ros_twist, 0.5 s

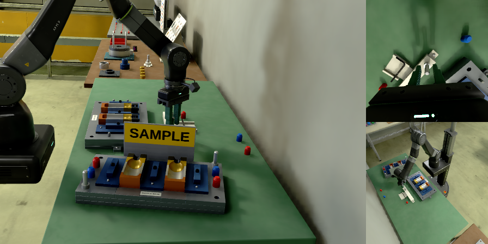R 565 74 917, 1 0 -100, -70 -71 0, 30. Base. Camera 423 -1146 1412, 13 92 -37, 99 -12 6

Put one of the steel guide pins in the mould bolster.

twist: {linear: {x: 0.000, y: -0.001, z: -0.001}, angular: {x: 0.00, y: 0.00, z: 0.00}}
gripper: {position: 0.000}
cmd_vel: {linear: {x: 0.000, y: 0.000}, angular: {z: 0.000}}
